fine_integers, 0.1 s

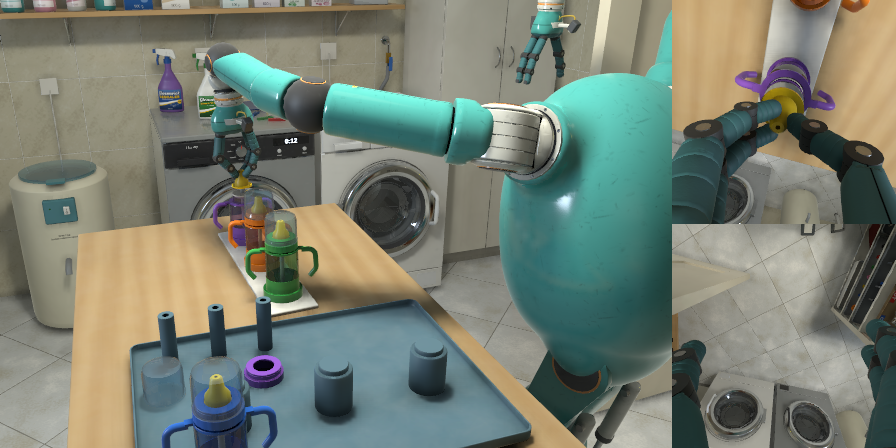R 336 -284 338, 0 0 -100, 0 100 0, 126, tips 0 -75 146, 12 74 147, -12 74 147. L 580 427 171, -1 -8 -100, 12 99 -8, 4, tips 0 10 145, 12 -10 146, -12 -12 147. Base. Camera -595 1083 580, 73 -57 -37, -62 -79 0
33591,-28369,33787,5,31380,16,12610,0,-7489,14558,1152,7364,14674,-1151,7364,14674,57993,42725,17141,-1862,-31277,1234,395,0,994,14526,1151,-1018,14618,-1152,-1204,14683,0,0,0

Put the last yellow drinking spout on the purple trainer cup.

33593,-28370,33780,5,31383,14,12610,0,-7487,14559,1152,7361,14675,-1152,7361,14675,57993,42725,16941,-1862,-31277,1233,0,0,438,14320,1151,-718,14518,-1152,-404,14283,3,4,-1
